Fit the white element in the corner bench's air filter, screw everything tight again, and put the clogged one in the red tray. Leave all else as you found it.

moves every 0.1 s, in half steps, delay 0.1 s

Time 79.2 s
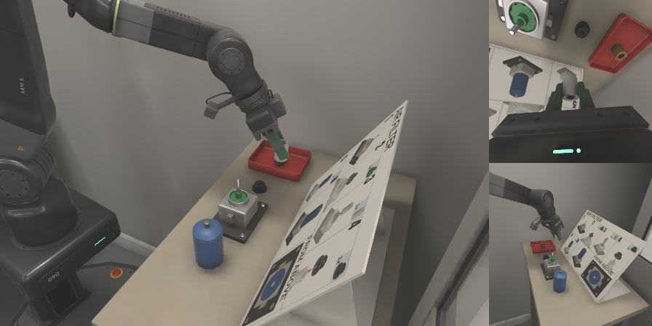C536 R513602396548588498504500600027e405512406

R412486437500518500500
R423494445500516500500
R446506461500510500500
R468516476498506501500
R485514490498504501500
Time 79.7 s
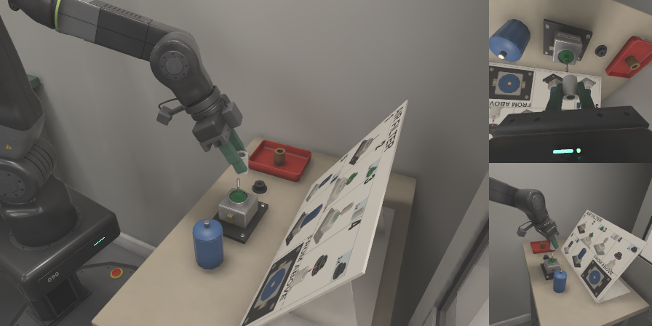C536 R498603385547588493514500599027e390509403

hold
hold
R500500500
hold
hold
R500500500
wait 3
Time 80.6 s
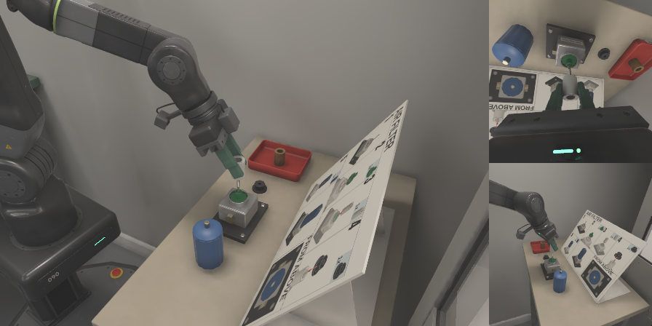C536 R498604385547588493515500599027e390509404

R500522500
R500544500
R499548498
R497536499
R497524499
R497516499
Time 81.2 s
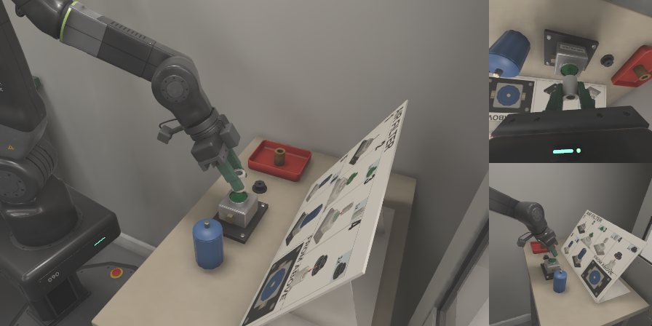C536 R498613385547588493515500599027e396510404

R500508500
hold
hold
hold
R497506499
R497512499
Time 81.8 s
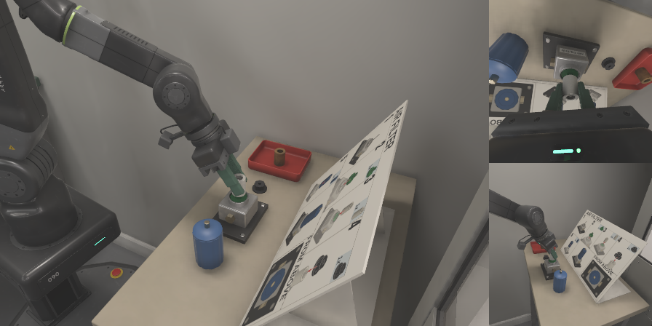C536 R498615385547588493515500599027e397510404

R499514498
R499512498
R497508499
hold
hold
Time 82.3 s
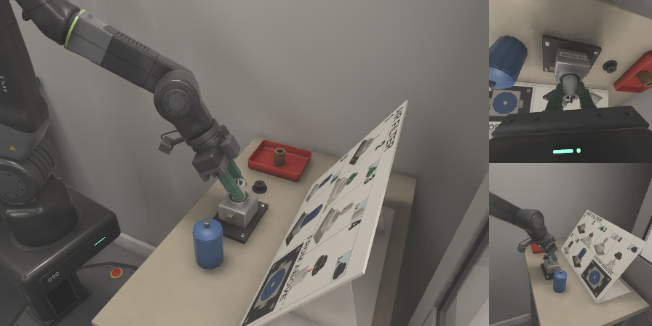C536 R498618385547588493515500599027e399510404

R500502500
R500502500500500500519
hold
hold
hold
hold
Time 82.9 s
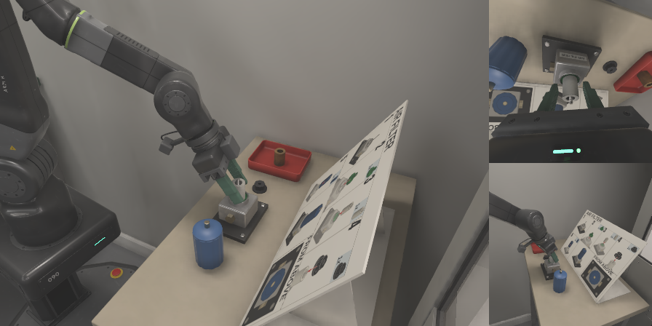C536 R498618385547588493515500599046e399510404

hold
R487474501
R475446505498496501500
R465424511490474510500
R467420519479450521500
R489434541474432528500
R516462562474426531500
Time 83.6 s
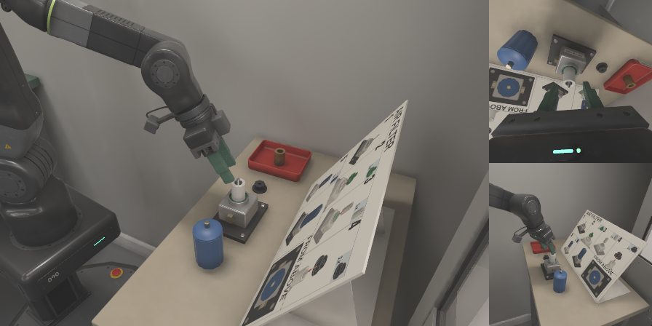C536 R492602388540591494490511599046e387508404

R541508569476422532500
R554544564481420531500
R555566557486420528500
R550574548490420526500
R537580537494424526500
